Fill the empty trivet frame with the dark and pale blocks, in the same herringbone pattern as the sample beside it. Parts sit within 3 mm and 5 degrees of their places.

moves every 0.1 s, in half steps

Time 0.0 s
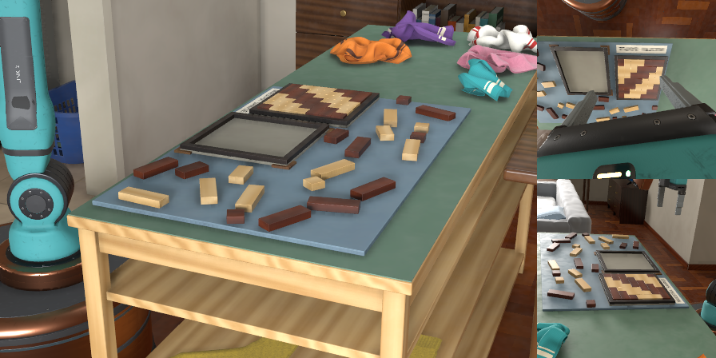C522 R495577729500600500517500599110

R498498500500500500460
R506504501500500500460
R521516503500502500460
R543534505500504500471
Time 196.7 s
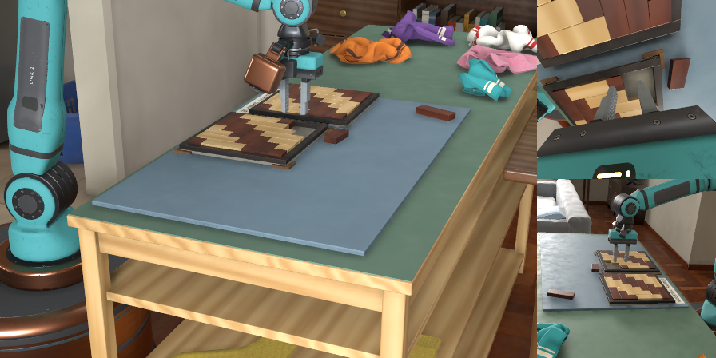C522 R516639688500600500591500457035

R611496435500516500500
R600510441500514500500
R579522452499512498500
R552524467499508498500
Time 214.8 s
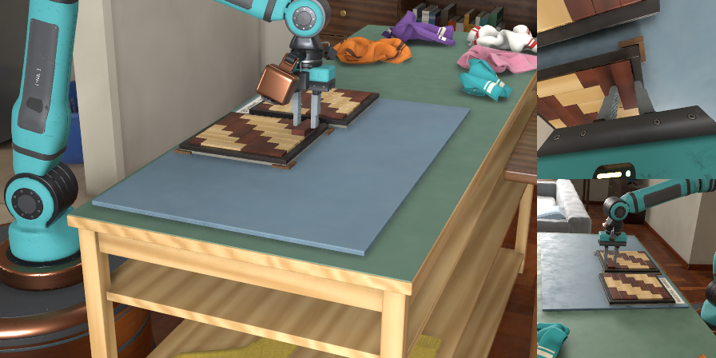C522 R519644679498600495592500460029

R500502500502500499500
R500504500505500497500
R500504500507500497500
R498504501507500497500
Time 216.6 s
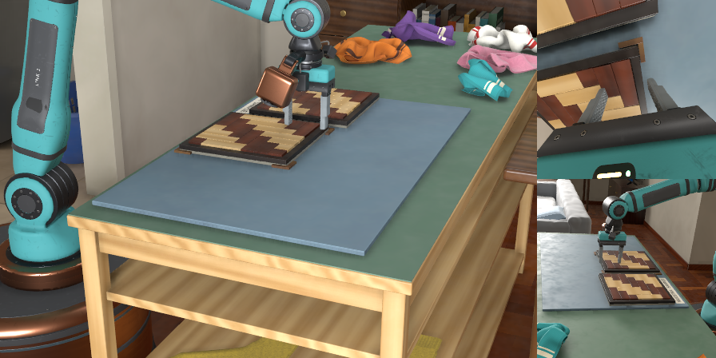C522 R519644679500600500592500460071

R476450510
R465438515
R455422522
R446408526
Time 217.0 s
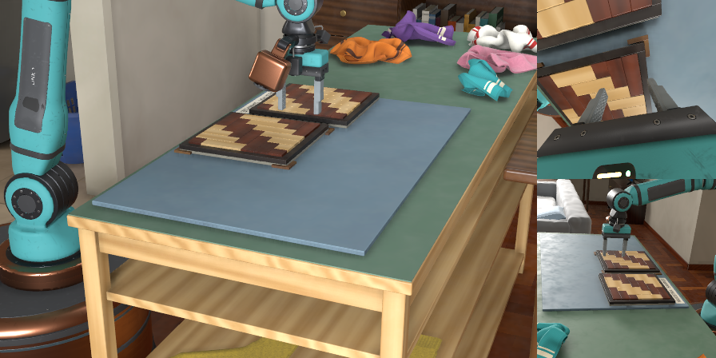C522 R515634681500600500592500460071

R440402528
R438396527
R440400527
R445408524
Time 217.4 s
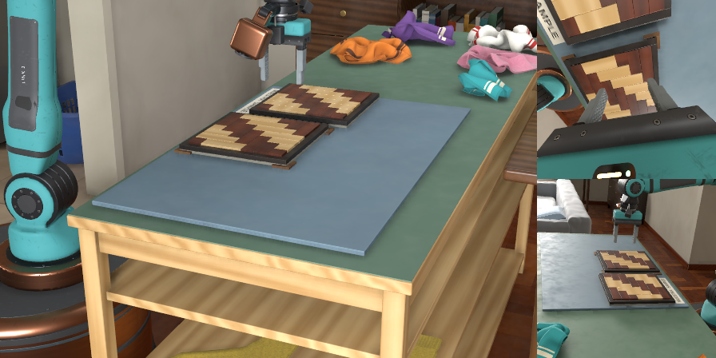C522 R507621684500600499592500460071

R454426520
R465444515
R476462510
hold
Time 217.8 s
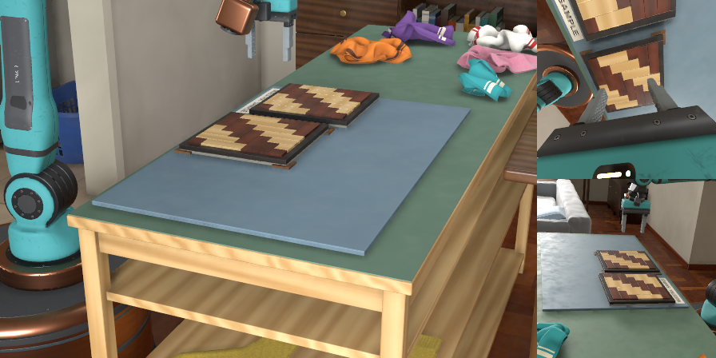C522 R500609688500600499592500460071

hold
hold
hold
hold
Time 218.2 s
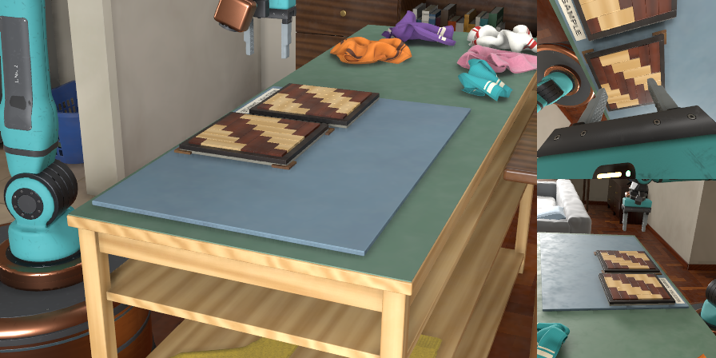C522 R499608688500600500592500460071

hold
hold
hold
hold
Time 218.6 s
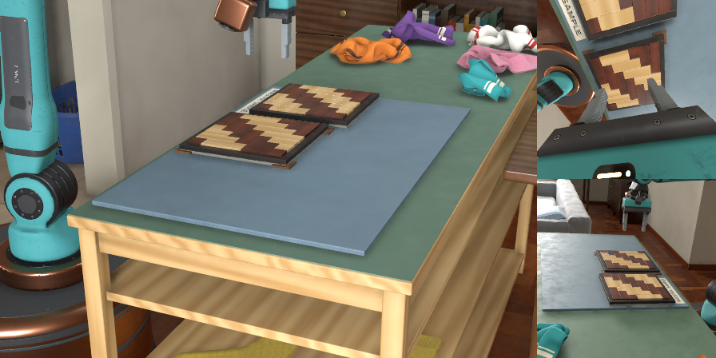C522 R499608688500600500592500460071

done
